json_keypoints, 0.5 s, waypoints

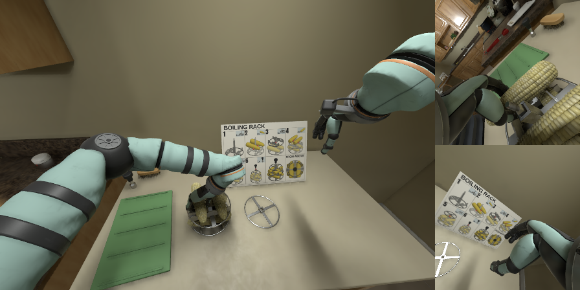R 398 -300 1232, 0 0 -100, 94 -34 0, 52, tips 13 7 104, 18 71 105, 3 71 105. L 404 24 967, 1 -1 -100, 20 -98 1, 30, tips 11 -20 104, 20 -63 105, 5 -62 105. Base. Camera 118 -10 1446, 80 -7 -60, -8 -100 0
{"right": {"points": [397.5, -300.2, 1352.0, 364.2, -288.0, 1231.8, 431.8, -312.7, 1232.1], "thumb": [13.2, 6.7, 104.1], "index": [17.8, 71.5, 105.1], "middle": [3.4, 71.2, 105.0]}, "left": {"points": [403.0, 25.0, 1086.8, 408.7, -0.3, 966.9, 398.6, 48.9, 966.6], "thumb": [10.8, -19.8, 103.9], "index": [20.0, -63.4, 104.8], "middle": [5.3, -61.9, 104.9]}, "base": [0.0, 0.0, 0.000]}

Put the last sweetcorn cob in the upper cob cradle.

{"right": {"points": [397.4, -300.3, 1352.0, 373.5, -291.5, 1231.9, 422.4, -309.4, 1232.1], "thumb": [13.9, 23.5, 102.7], "index": [17.7, 58.4, 104.1], "middle": [3.4, 62.3, 104.6]}, "left": {"points": [402.7, 24.7, 1087.3, 409.0, -4.0, 967.4, 397.6, 52.1, 967.1], "thumb": [11.0, -15.7, 104.2], "index": [20.1, -67.4, 105.4], "middle": [5.5, -65.5, 105.3]}}
